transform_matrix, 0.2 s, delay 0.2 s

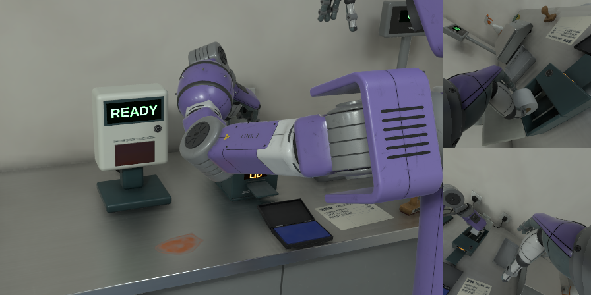R 483 -35 422, 0 0 -100, 100 0 0, 96, tips 15 -12 123, 21 106 124, 4 106 125, -13 107 122. L 624 121 136, 31 0 -95, -1 100 0, 23, tips 15 -19 124, 15 -71 125, 6 -45 63, -10 -43 55. Camera -573 661 628, 85 -35 -38, -37 -93 4
right matrix: 0.000 1.000 0.000 0.483 1.000 0.000 0.000 -0.035 0.000 0.000 -1.000 0.422; gripper: 0.096; thumb: 0.015 -0.012 0.123; index: 0.021 0.106 0.124; middle: 0.004 0.106 0.125; ring: -0.013 0.107 0.122
left matrix: -0.951 -0.006 0.310 0.624 -0.005 1.000 0.005 0.121 -0.310 0.003 -0.951 0.136; gripper: 0.023; thumb: 0.015 -0.019 0.124; index: 0.015 -0.071 0.125; middle: 0.006 -0.045 0.063; ring: -0.010 -0.043 0.055

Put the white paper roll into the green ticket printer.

right matrix: 0.000 1.000 0.000 0.483 1.000 0.000 -0.001 -0.035 -0.001 0.000 -1.000 0.422
left matrix: -0.950 -0.018 0.311 0.623 -0.017 1.000 0.008 0.119 -0.311 0.003 -0.950 0.081; gripper: 0.009; thumb: 0.016 -0.034 0.121; index: 0.017 -0.057 0.122
